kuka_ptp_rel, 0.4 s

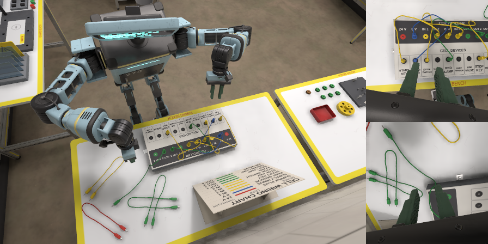R joints 136 36 -97 89 -84 89 -34, 584 -208 207, 14 -3 -99, -99 8 -14, 28. L joints 138 65 -82 122 -85 87 -141, 474 266 282, 40 -15 -90, -35 -94 0, 28. Torso joints 381. Base. Camera 894 -157 1056, -40 24 -88, 41 91 7

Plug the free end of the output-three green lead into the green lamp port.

R: PTP_REL {A1 -1.19, A2 3.42, A3 0.71, A4 1.33, A5 -1.64, A6 -4.14, A7 12.12}
